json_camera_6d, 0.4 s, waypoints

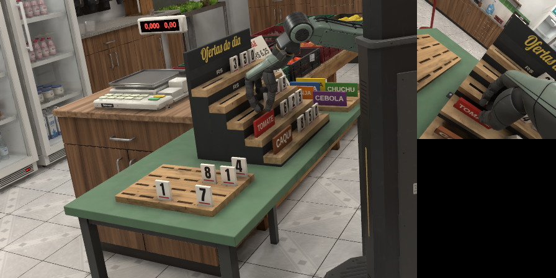R 167 -101 1644, 13 94 33, -84 -7 54, 10, tips 19 42 149, 31 71 150, 8 71 150, -13 48 79. Base. Camera 1391, -13 -94 -32
{"arm": {"position": [0.167, -0.101, 1.644], "rotation": [-0.528, 0.344, -0.776, -0.840, -0.075, 0.538], "gripper": 0.010, "thumb": [0.019, 0.042, 0.149], "index": [0.031, 0.071, 0.150], "middle": [0.008, 0.071, 0.150], "ring": [-0.013, 0.048, 0.079]}, "base": [0.000, 0.000, 0.000]}

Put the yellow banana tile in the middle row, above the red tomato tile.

{"arm": {"position": [0.168, -0.113, 1.645], "rotation": [-0.568, 0.340, -0.749, -0.813, -0.091, 0.575], "gripper": 0.026, "thumb": [0.019, 0.033, 0.149], "index": [0.031, 0.079, 0.150], "middle": [0.008, 0.080, 0.149], "ring": [-0.013, 0.048, 0.080]}, "base": [0.000, 0.000, 0.000]}
